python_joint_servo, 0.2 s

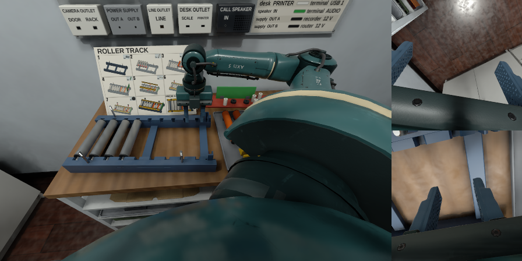R joints 72 84 -68 122 -90 94 85, 351 -369 104, 0 0 -100, -74 -67 0, 43. L joints -25 131 31 98 126 -84 26, 433 341 257, 0 0 -100, 0 100 0, 110. Torso joints 325. Base. Head -50 45. Camera 82 -62 454, 46 -53 -71, -76 -65 0
right.servo_j([1.250, 1.467, -1.188, 2.130, -1.570, 1.640, 1.489])
right.gripper.move(0.043)
left.servo_j([-0.444, 2.284, 0.537, 1.704, 2.199, -1.470, 0.447])
left.gripper.move(0.110)
torso.move(0.325)
base.move(0.000, 0.000, 0.000)
head.move(-0.864, 0.792)

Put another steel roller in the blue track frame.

right.servo_j([1.212, 1.696, -1.194, 2.175, -1.527, 1.563, 1.314])
head.move(-0.863, 0.791)
